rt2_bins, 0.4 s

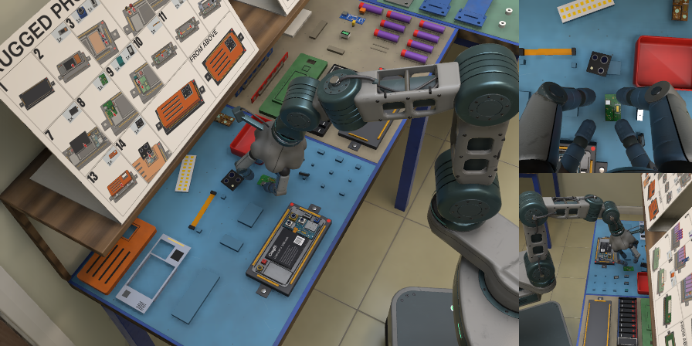R 572 -163 66, 33 -13 -93, -87 -42 -25, 44, tips 0 -31 158, 32 0 158, 0 32 158, -33 0 158. Base. Camera 434 551 1061, 12 -58 -81, -99 -10 -8

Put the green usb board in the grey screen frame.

0 132 116 124 129 131 130 196 128 129 128 126 128 128 128 127 128 130 128 127 128 128 128
